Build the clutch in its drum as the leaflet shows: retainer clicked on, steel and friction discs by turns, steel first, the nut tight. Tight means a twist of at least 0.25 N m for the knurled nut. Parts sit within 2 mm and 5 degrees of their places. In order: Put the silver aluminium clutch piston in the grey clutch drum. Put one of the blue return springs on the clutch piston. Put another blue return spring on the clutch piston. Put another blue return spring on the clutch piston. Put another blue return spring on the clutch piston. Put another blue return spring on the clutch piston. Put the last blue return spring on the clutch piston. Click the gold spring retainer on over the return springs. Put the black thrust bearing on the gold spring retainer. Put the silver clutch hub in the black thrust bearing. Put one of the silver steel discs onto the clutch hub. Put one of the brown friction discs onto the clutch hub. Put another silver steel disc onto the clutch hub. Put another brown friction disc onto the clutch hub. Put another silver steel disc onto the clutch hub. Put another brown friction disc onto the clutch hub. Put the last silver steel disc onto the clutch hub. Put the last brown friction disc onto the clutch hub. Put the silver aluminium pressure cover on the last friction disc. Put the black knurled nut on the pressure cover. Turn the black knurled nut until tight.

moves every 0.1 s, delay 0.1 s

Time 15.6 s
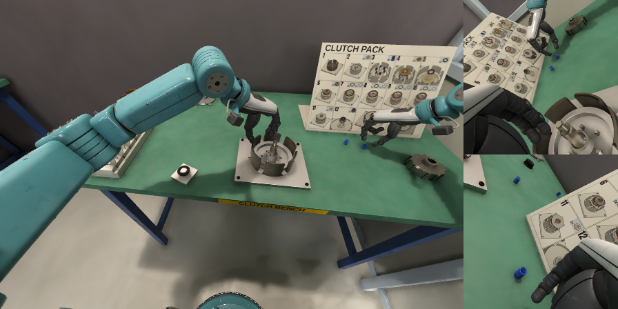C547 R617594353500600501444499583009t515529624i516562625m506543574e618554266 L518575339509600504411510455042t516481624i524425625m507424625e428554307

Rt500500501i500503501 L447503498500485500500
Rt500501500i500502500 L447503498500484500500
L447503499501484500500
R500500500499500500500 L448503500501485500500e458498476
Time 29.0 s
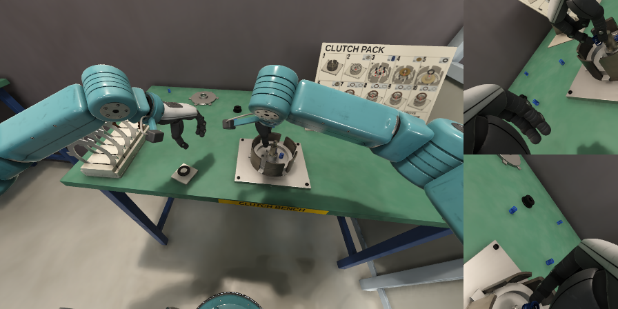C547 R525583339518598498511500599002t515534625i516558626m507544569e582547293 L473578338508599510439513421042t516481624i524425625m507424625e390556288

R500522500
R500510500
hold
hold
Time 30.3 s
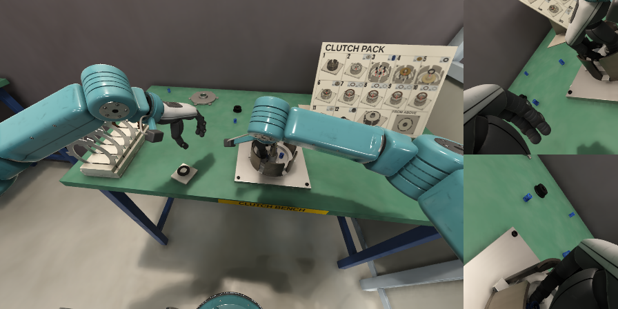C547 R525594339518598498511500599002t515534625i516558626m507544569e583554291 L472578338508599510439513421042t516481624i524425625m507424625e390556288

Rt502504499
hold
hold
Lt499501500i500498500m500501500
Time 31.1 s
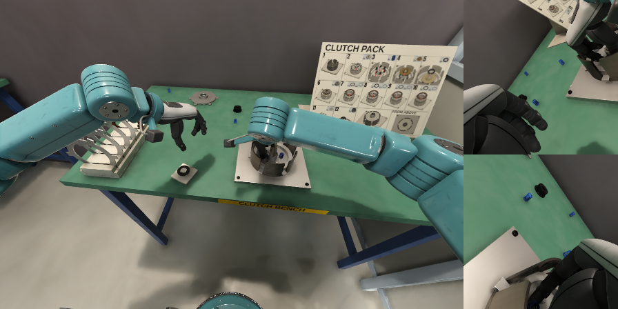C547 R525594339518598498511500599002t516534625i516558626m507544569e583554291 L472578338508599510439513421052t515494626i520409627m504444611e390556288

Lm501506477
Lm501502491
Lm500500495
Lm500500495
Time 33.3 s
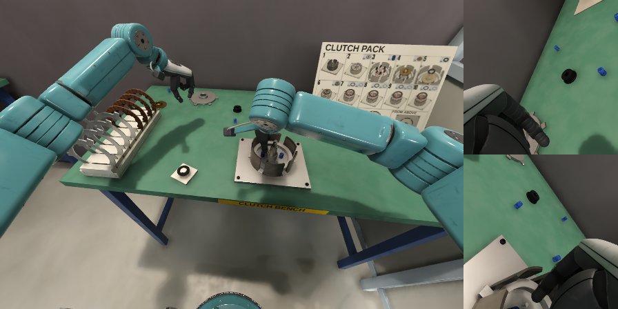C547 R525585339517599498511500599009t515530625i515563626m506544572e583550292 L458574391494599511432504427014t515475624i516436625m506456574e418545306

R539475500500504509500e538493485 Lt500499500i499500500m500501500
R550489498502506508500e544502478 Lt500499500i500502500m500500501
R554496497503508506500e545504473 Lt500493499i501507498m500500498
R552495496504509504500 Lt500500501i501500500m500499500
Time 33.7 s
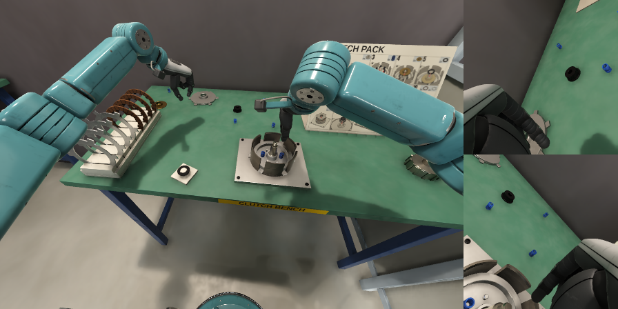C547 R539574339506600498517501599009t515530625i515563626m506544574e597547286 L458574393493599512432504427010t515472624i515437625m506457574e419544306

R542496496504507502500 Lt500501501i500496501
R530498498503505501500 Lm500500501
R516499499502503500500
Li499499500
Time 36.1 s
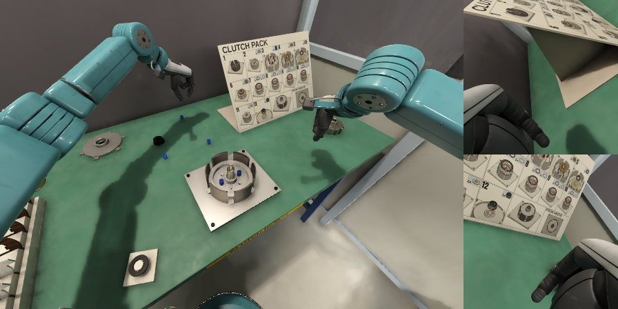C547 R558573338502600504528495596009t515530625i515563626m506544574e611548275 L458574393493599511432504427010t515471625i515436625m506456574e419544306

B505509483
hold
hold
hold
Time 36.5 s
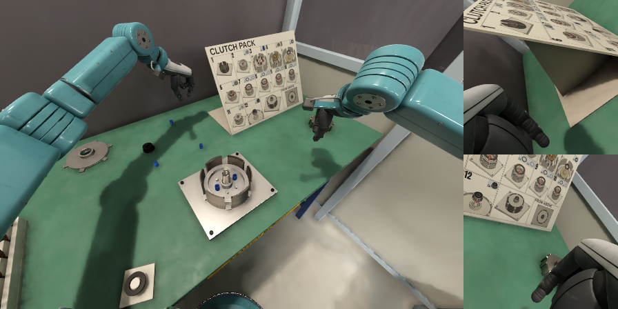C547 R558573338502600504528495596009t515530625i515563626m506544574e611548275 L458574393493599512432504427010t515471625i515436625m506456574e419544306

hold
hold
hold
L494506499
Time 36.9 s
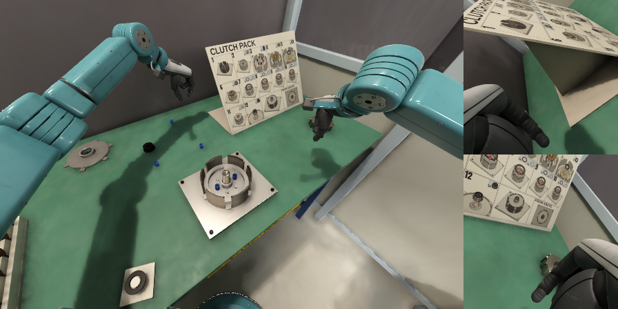C547 R558573338502600504528495596009t515530625i515563626m506544574e611548275 L458574393493599512432504427010t515471625i515436625m506456574e419544306

L487514498500501501500
L478523497500501502500
L473529496500501503500
L470532496500501503500
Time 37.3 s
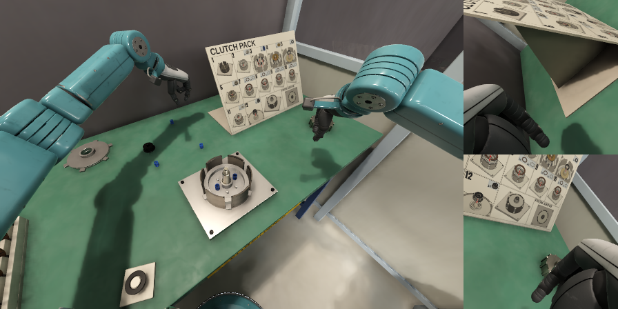C547 R558573338502600504528495596009t515530625i515563626m506544574e611548275 L453580392492599512431503427010t515471625i515436625m506456574e416547305

L471531496500502503500
L476525497
L484518498500501501500
L492509499500500501500
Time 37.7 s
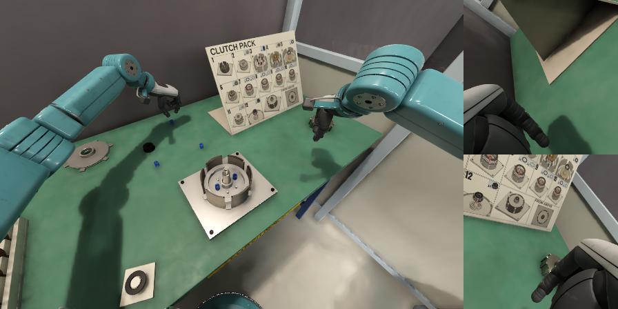C547 R558573338502600504528495596009t515530625i515563626m506544574e611548275 L441592391489599512430501429010t515471625i515436625m506456574e410553302

L497503500
L500500500
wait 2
L500506501
L499513502
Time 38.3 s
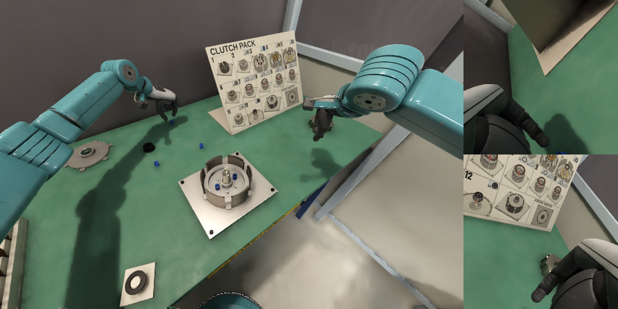C547 R558573338502600504528495596009t515530625i515563626m506544574e611548275 L439594391488598512430500429010t515471625i515436625m506456574e409554301

L499516502
L500514501
L500509500
hold
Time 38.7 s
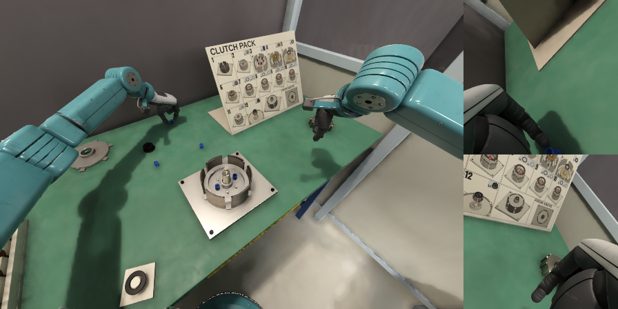C547 R558573338502600504528495596009t515530625i515563626m506544574e611548275 L439600391488599512430500429010t515471625i515436625m506456574e410557301

hold
hold
Lt500494500i501505500
hold
Lt500494500i501505500
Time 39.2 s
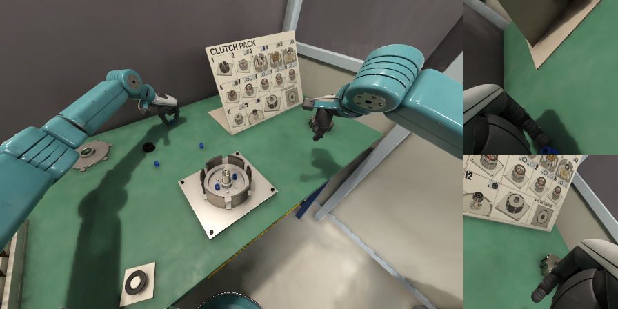C547 R558573338502600504528495596009t515530625i515563626m506544574e611548275 L439601391488598512430500429006t515468625i516438626m506456574e410557301

Lt500494500i500505500
Lt500498499i500502499
Lt500496498i500504498m500500498
Lm500500497
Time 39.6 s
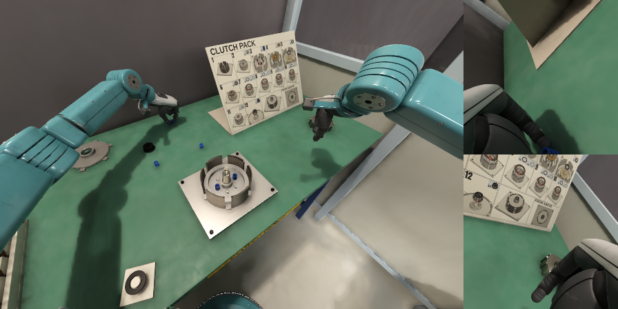C547 R558573338502600504528495596009t515530625i515563626m506544574e611548275 L439601391488598512430500429002t515466625i516441626m506456574e410557301

Lt501494499i501505499m500500497
L500496500m500500497
L501488500
L508485494500499500500
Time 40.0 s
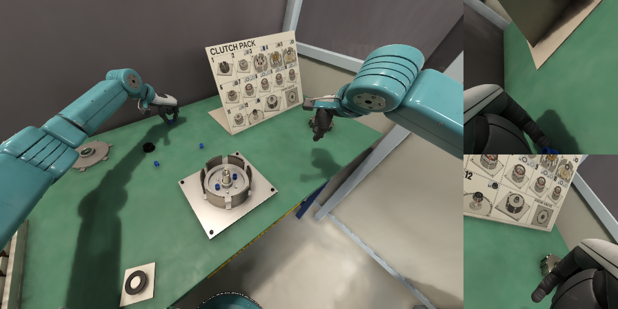C547 R558573338502600504528495596009t515530625i515563626m506544574e611548275 L439600391488598512430500429001t515465625i516441626m506456570e410557301

L520489482500498500500
L530495471500498500500e481505489
L536498466500498500500
L534499468
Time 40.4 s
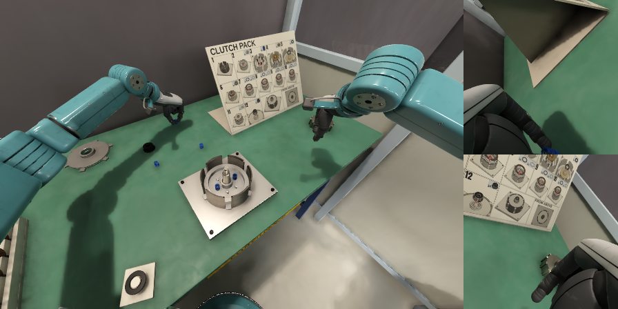C547 R558573338502600504528495596009t515530625i515563626m506544574e611548275 L448595383487598512432500427001t515465625i516441626m506456570e405557298

L526499475499499500500
L516499484499499499500
hold
hold
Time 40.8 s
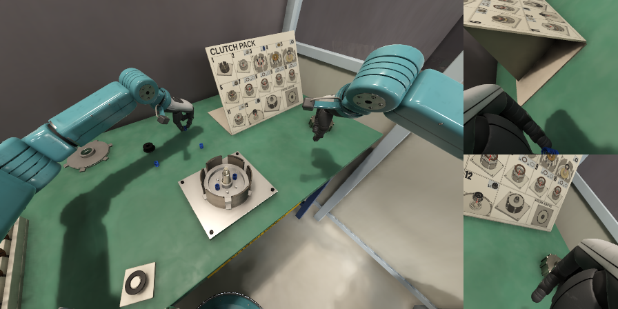C547 R558573338502600504528495596009t515530625i515563626m506544574e611548275 L457595373487598512433500426001t515465625i516441626m506456570e402559296

hold
hold
L501499500
R500495500e497502500 L501495500e502499499
R500487499e494502499 L500487499e505495497
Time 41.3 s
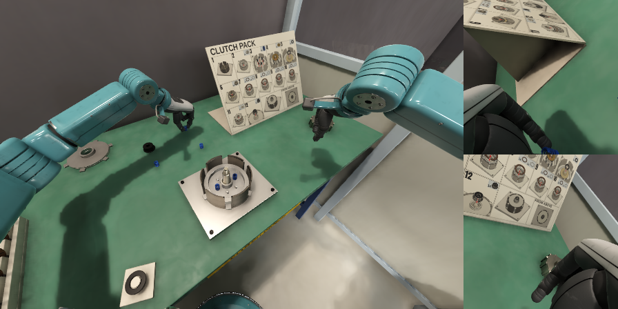C547 R558573338502600504528495596009t515530625i515563626m506544574e611548275 L457595373488599511433500426001t515465625i516441626m506456570e402559296

R500480499e492497497 L500479499501500500500e507489495
R500475499501500500500e491491497 L500474499e509484495
R500472499e491488497 L500473500e509482496
R500475500e491487497 L500476500e509482497
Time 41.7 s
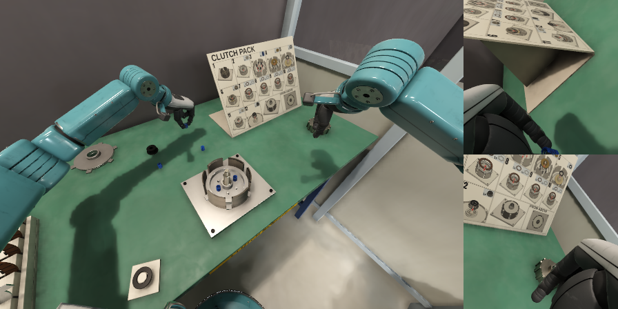C547 R559571341502600505528495596009t515530625i515563626m506544574e608553277 L458593376488598512433501426001t515465625i516441626m506456570e405562297

R500478500e492486497 L500478500e508481496
R500480500e493485496 L500479500e507480496
R500479500e493485496 L499478500e507480497
R500479501e492485497 L500479500e508481497
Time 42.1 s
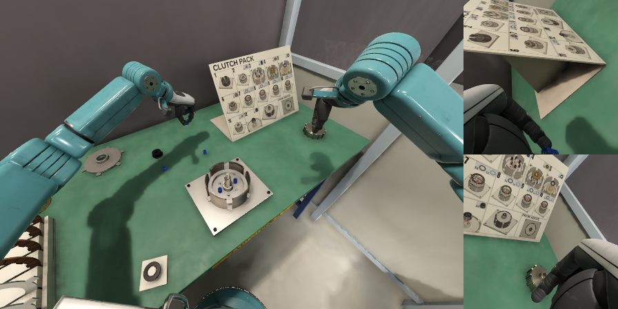C547 R559571344502600505528495596009t515530625i515563626m506544574e605556280 L458593380488598512433501426001t515465625i516441626m506456570e408563300

R500479500e492486497 L500479501e508481497
R500481500e492487497 L501481500e508482497
R500483501e491489497 L500484500e509483497
R500488501499500500500e491492496 L500488501e509486496
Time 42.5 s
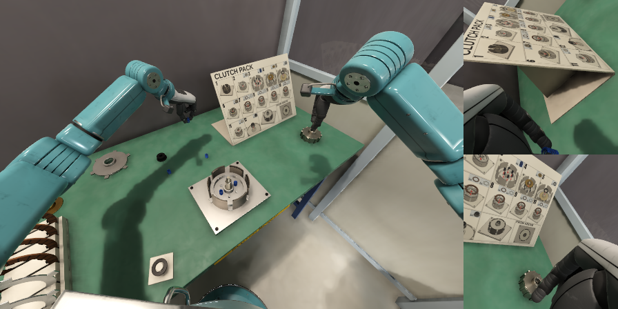C547 R560571348502600505528495596009t515530625i515563626m506544574e602560282 L459593383488598512433501426001t515465625i516441626m506456570e412564302

Re491500497 L500495501500500501500e508493498
R500500500 Le504500499
L500501500
hold
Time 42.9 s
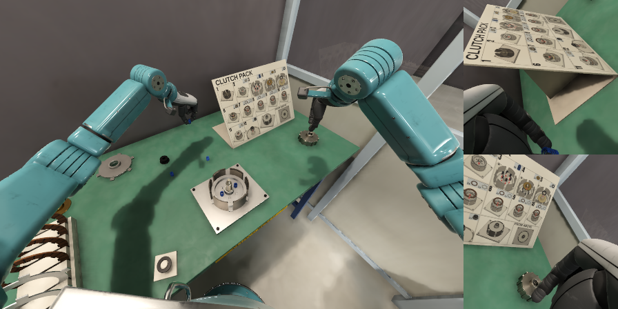C547 R560574350501600504528496596009t515530625i515563626m506544574e599564283 L459596386487598512433500426001t515465625i516441626m506456570e415567302

hold
hold
L507499490499499499500
L516500478498497499500
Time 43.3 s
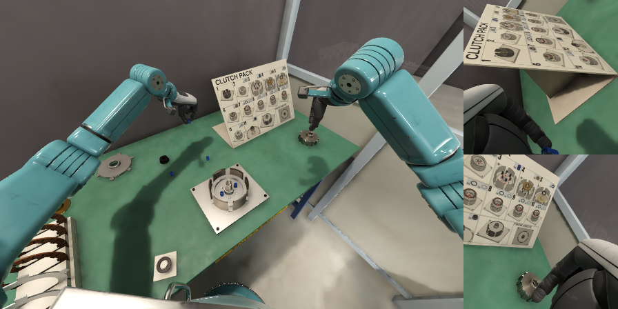C547 R560574350502600504528496596009t515530625i515563626m506544574e599564283 L459596385487598512433500426001t515465625i516441626m506456570e415566302

L524500466498496500500
L531500457498496500500
L534501453498495499500
L534503453498495499500
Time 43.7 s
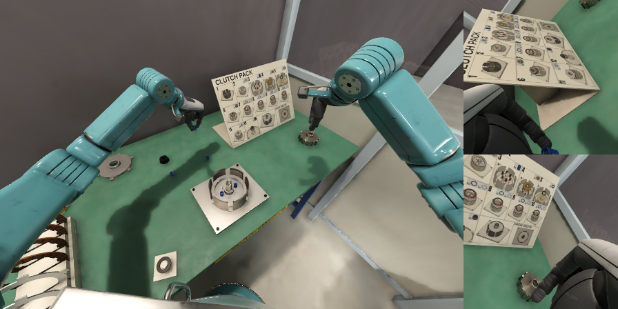C547 R560574350501600504528496596009t515530625i515563626m506544574e600564283 L468596372487599509437499423001t515465625i516441626m506456570e413571299

L534503453498495500500
L535502453498495500500
L536502453498494500500
L536503454498494500500
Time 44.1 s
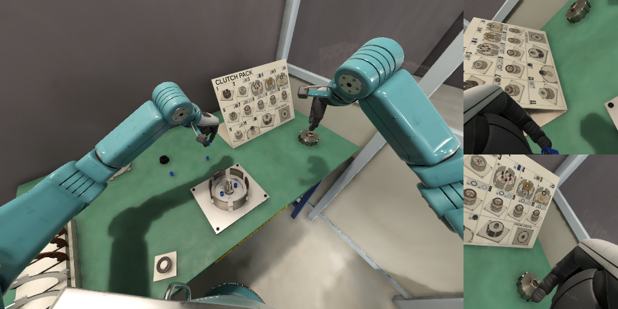C547 R560574350502600504528496596009t515530625i515563626m506544574e600564282 L482597352487599507443498418001t515465625i516441626m506456570e416577297

L535506455499494500500
L535511455500493500500
L534518458502493501500
L531525463503493502500
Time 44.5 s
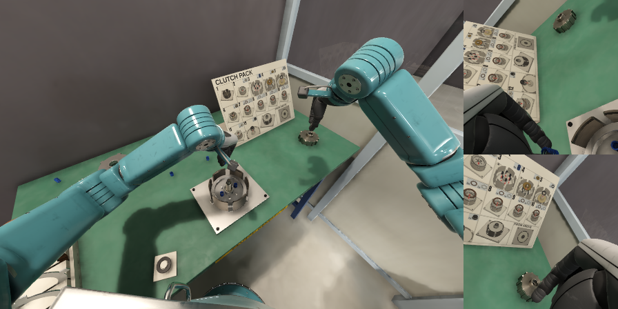C547 R560574350502600504528496596009t515530625i515563626m506544574e599564282 L496599333487599504451497413001t515465625i516441626m506456570e427584296

L520533476502495501500
L508537489501497501500e500514488
L501536497e493510490
L500529500t499495499m500500499
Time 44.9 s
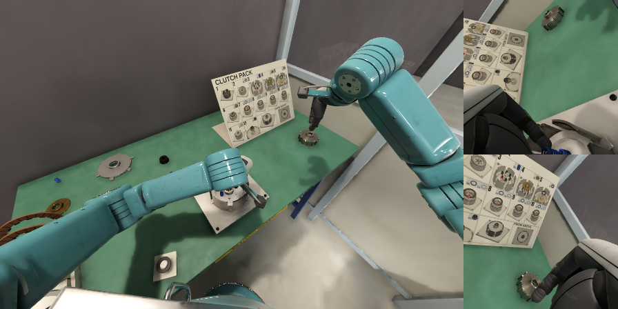C547 R560574350502600504528496596009t515530625i515563626m506544574e599564283 L505612322485599507458499409001t515465625i516441626m506456570e434591291

L500517500
hold
hold
hold
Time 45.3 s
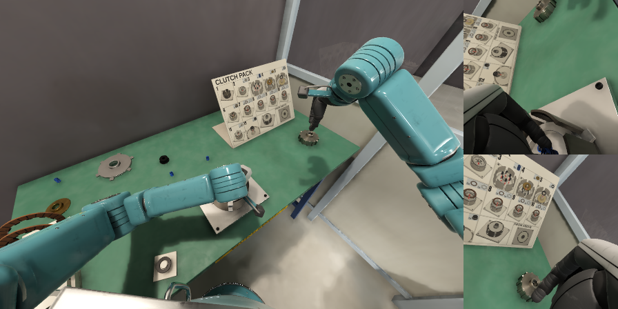C547 R560573350502600504528496596009t515530625i515563626m506544574e599564283 L505620322484599507458499409001t514465625i516441626m506456569e432593289

L500503500
L500506500
L500507500
L500507500t501495498m500500499
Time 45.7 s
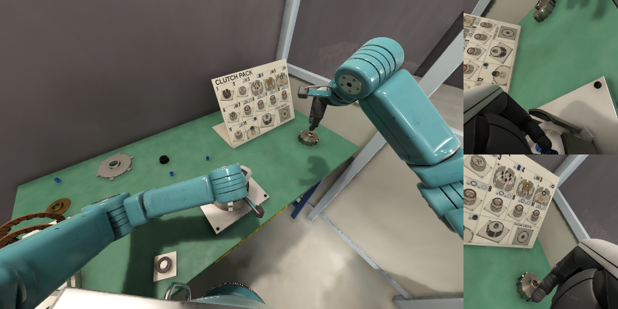C547 R560573350502600504528496596009t515530625i515563626m506544574e599564283 L505621322484599506458499409001t514465625i516441626m506456569e432593288

L500507500
L500507500
hold
L500502500
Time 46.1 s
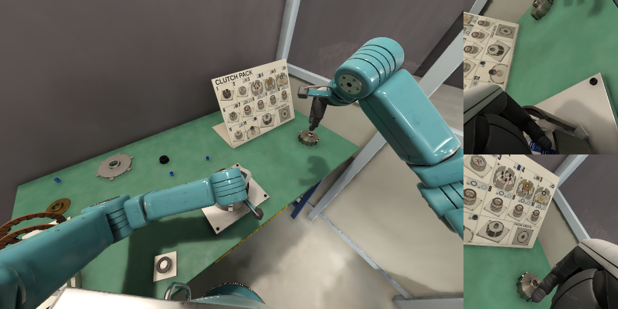C547 R560573350502600504528496596009t515530625i515563626m506544574e600564283 L505624322484599507458499409001t515465624i516441626m506456568e432594287

hold
hold
hold
Lt501498499i500503499
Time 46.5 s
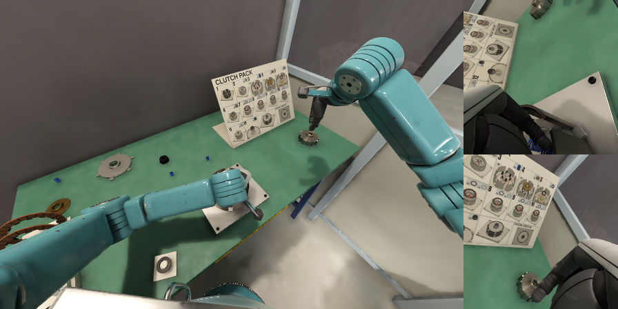C547 R560573350502600504528496596009t515530625i515563626m506544574e600564282 L505625322484599507458499409001t515465624i516441626m506456568e432594287

Lt500501500i500501500
Li500499500
Lt500501500i500498500
Lt500502500i500497500
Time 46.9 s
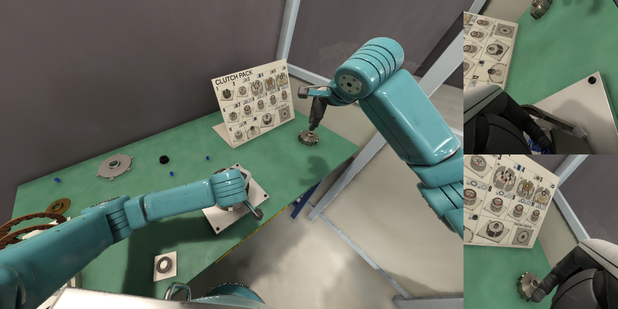C547 R560573350502600504528496596009t515530625i515563626m506544574e599564282 L505625322484599507458499409003t515466625i516440626m506456568e432594287

Lt500503500i500497500
Lt500503500m500500501
Lm500500502
Li499499500
Lm500500502
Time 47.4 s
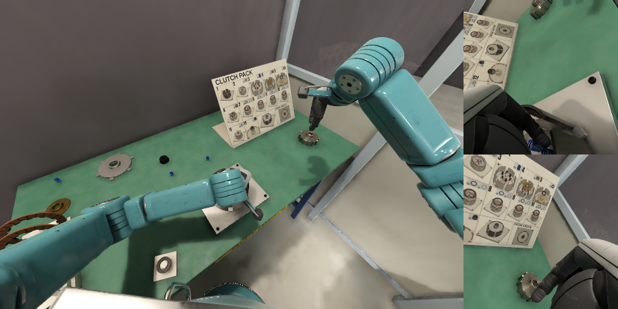C547 R560573350502600504528496596009t515530625i515563626m506544574e599564282 L505625322484599507458499409008t514470625i516437626m507456569e432594287

L500495500t501500500m500500502
L500487500m500500502
L500477500m500500502
L500468500m500500502
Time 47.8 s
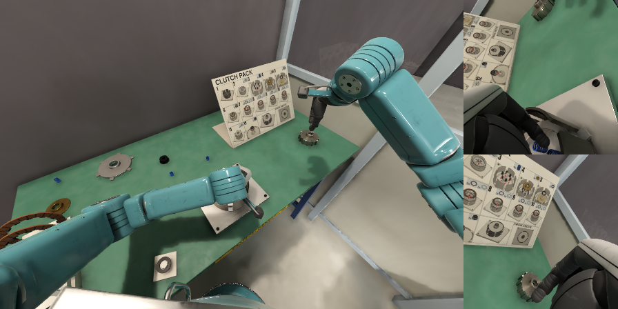C547 R560573350502600504528496596009t515530625i515563626m506544574e600564282 L505621322484599507458499409008t515470624i515436626m507456572e432594288

L490464503500499498500
L474465508499498496500m500500502
L458469513498497495500e464487504
L451474515498497496500
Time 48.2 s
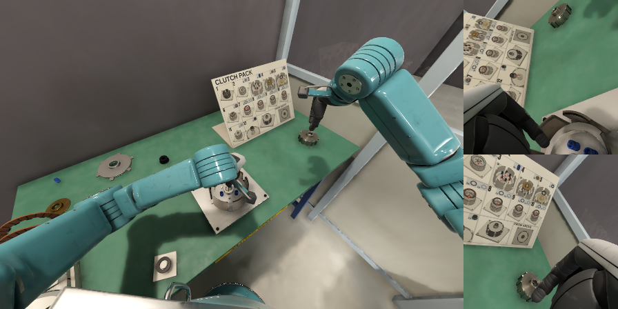C547 R560573350501600504528496596009t515530625i515563626m506544574e599564283 L498607324488599506459500409008t515470624i515436626m507456574e430590291

L449478516498497497500
L449481516499498498500
L448482516499498498500
L447483517499498498500
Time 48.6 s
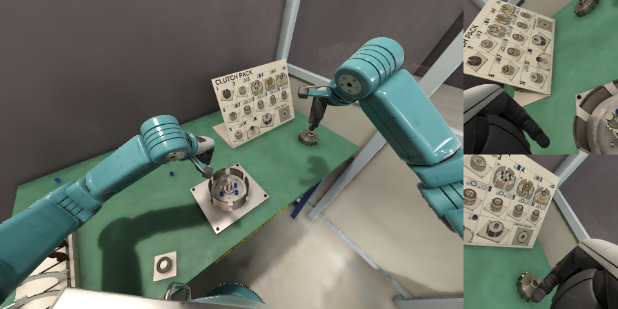C547 R560573350501600504528496596009t515530625i515563626m506544574e599564282 L477598331493600503462500407008t515470624i515436626m507456574e412585289

L447483518499498498500
L447485518499498499500
L448486518499498499500
L447487518499498499500
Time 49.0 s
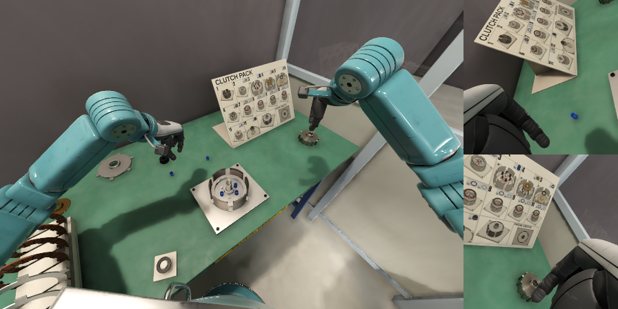C547 R560573350501600504528496596009t515530625i515563626m506544574e600564282 L455591338495600502465500406008t515470624i515436626m507456574e395578283

L447489519499498499500
L447490519499498499500
L446492519500497499500
L446494518500497499500
